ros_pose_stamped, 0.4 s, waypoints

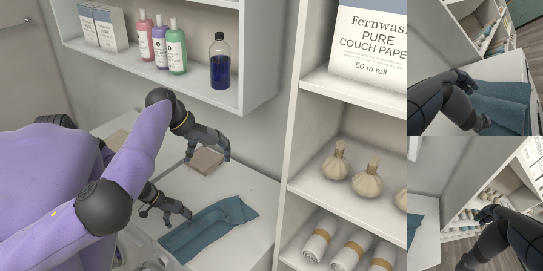R 490 73 510, 0 0 -100, 100 0 0, 83, tips 17 -11 104, 26 92 107, 7 92 107. L 374 228 83, 13 -7 -99, -99 1 -13, 55, tips 17 -5 105, 26 -76 107, 7 -76 107. Camera 478 -628 1062, 1 82 -57, 100 -4 -5
right_pose: {position: {x: 0.4900, y: 0.0729, z: 0.5097}, orientation: {x: 0.707, y: 0.707, z: -0.001, w: 0.000}}
right_gripper: {position: 0.0826}
right_thumb: {thumb_x: 0.0167, thumb_y: -0.0108, thumb_z: 0.1042}
right_index: {index_x: 0.0263, index_y: 0.0918, index_z: 0.1066}
right_middle: {middle_x: 0.0072, middle_y: 0.0918, middle_z: 0.1066}
left_pose: {position: {x: 0.3742, y: 0.2285, z: 0.0826}, orientation: {x: -0.700, y: 0.711, z: -0.071, w: 0.022}}
left_gripper: {position: 0.0554}
left_thumb: {thumb_x: 0.0169, thumb_y: -0.0047, thumb_z: 0.1055}
left_index: {index_x: 0.0263, index_y: -0.0756, index_z: 0.1065}
left_middle: {middle_x: 0.0072, middle_y: -0.0756, middle_z: 0.1065}

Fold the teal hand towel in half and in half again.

right_pose: {position: {x: 0.4901, y: 0.0730, z: 0.5099}, orientation: {x: 0.707, y: 0.707, z: -0.001, w: 0.001}}
left_pose: {position: {x: 0.3722, y: 0.2162, z: 0.0778}, orientation: {x: -0.838, y: 0.545, z: -0.032, w: 0.012}}
left_gripper: {position: 0.0557}
left_thumb: {thumb_x: 0.0169, thumb_y: -0.0044, thumb_z: 0.1055}
left_index: {index_x: 0.0263, index_y: -0.0758, index_z: 0.1065}
left_middle: {middle_x: 0.0072, middle_y: -0.0758, middle_z: 0.1065}
